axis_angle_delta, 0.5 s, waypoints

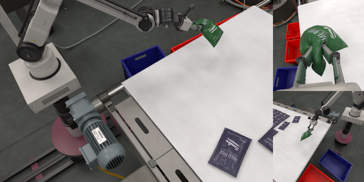R 829 -431 1133, 79 -10 -60, -12 -99 0, 12. Camera 39 -1205 2063, 25 54 -80, 82 -55 -12

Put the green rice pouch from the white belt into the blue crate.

position: 0.2 15.2 -1.4; rotation: 0.02 -0.05 1.00 9.0; gripper: 0.7
